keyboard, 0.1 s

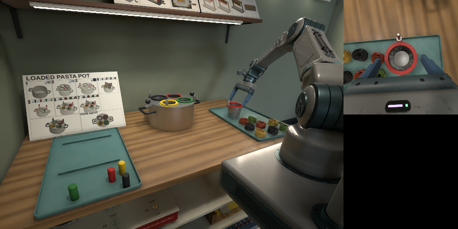R 393 321 1011, -44 88 -18, -38 0 93, 102. Base. Camera 1308, 1 38 93, 100 -2 0

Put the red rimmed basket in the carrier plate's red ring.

> a2 f4 s1
